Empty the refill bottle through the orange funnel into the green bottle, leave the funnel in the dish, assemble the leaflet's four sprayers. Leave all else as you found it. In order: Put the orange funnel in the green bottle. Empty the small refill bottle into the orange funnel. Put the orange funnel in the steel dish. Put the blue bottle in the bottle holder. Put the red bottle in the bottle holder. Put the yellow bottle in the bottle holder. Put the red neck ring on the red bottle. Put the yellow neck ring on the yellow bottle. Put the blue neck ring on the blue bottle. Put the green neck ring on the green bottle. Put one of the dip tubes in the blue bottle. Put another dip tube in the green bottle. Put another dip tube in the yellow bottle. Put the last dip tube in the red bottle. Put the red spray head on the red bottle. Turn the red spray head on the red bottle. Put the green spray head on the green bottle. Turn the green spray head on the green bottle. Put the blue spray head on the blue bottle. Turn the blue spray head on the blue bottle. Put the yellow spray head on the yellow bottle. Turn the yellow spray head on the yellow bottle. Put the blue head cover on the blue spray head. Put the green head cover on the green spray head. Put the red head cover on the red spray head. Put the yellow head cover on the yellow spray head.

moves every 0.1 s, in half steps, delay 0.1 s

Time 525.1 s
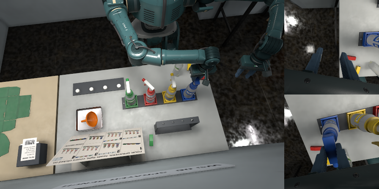C570 R561702350500600500401500486021e486650355 L617695350498599486401500513040e645641428

R500508500
R500508500
R500500500
hold
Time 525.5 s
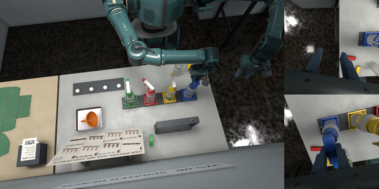C570 R561702350500600500401500486021e486650355 L617695350498599486401500513040e645641428

hold
hold
hold
hold
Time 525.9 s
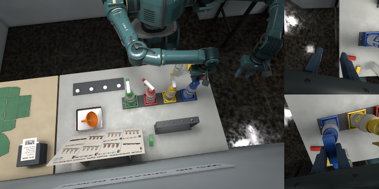C570 R561702350500600500401500486021e486650355 L617695350498599486401500513040e645641428

hold
hold
hold
hold
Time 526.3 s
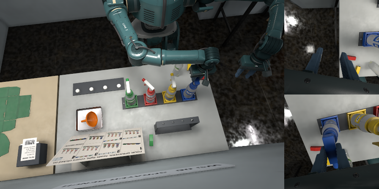C570 R561702350500600500401500486021e486650355 L617695350498599486401500513040e645641428

hold
hold
hold
hold
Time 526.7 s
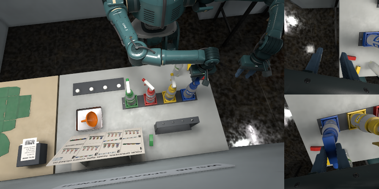C570 R561702350500600500401500486021e486650355 L617695350498599486401500513040e645641428

hold
hold
hold
hold
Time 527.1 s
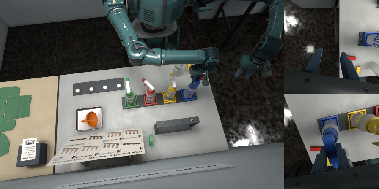C570 R561702350500600500401500486021e486650355 L617695350498599486401500513040e645641428

hold
hold
hold
hold
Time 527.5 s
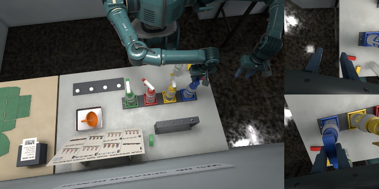C570 R561702350500600500401500486021e486650355 L617695350498599486401500513040e645641428

hold
hold
hold
hold
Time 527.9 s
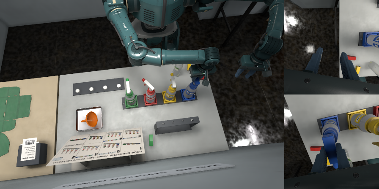C570 R561702350500600500401500486021e486650355 L617695350498599486401500513040e645641428

hold
R500502500
R500506500
R500512500
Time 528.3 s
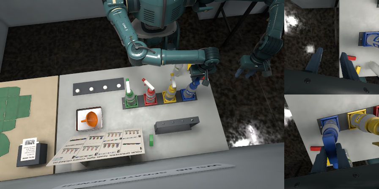C570 R561702350500600500401500486021e486650355 L617695350498599486401500513040e645641428

R500514500
R500516500
hold
R500514500
